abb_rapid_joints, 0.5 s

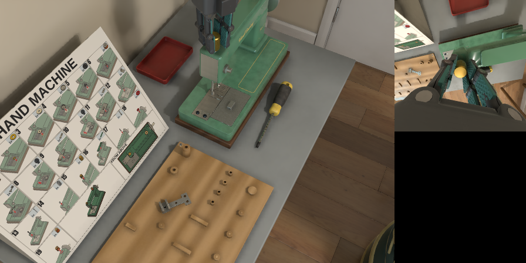R joints 121 15 54 70 -52 -79 -96, 893 -39 236, -1 0 -100, -68 -73 0, 24. Torso joints 530. Base. Camera 727 605 840, 17 -54 -82, -96 -29 -1
MoveAbsJ [121.1,15.3,54.0,70.2,-51.8,-78.7,-96.2], vmax, fine, tool0;
g_MoveTo 23.8;
Set_torso [529.5];
Set_base [0.0,0.0,0.0];

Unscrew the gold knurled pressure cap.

MoveAbsJ [119.0,16.7,58.2,70.1,-55.5,-80.6,-121.9], vmax, fine, tool0;
g_MoveTo 34.8;
Set_torso [530.8];
